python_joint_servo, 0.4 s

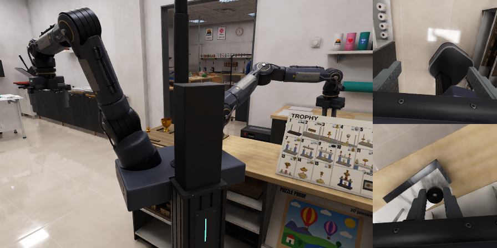R joints 77 42 -70 54 60 82 -48, -72 -782 1074, 3 -17 -98, -98 -18 0, 27. L joints 10 -11 -17 100 -21 81 4, 277 439 1184, 0 0 -100, 50 -86 0, 110. Torso joints 590. Base. Camera -768 320 1361, 88 -40 -27, -42 -91 0
right.servo_j([1.348, 0.733, -1.221, 0.940, 1.055, 1.431, -0.840])
right.gripper.move(0.027)
left.servo_j([0.179, -0.184, -0.304, 1.748, -0.368, 1.408, 0.073])
left.gripper.move(0.110)
torso.move(0.590)
base.move(0.000, 0.000, 0.000)

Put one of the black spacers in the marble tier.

right.servo_j([1.342, 0.732, -1.222, 0.946, 1.053, 1.427, -0.841])
right.gripper.move(0.000)
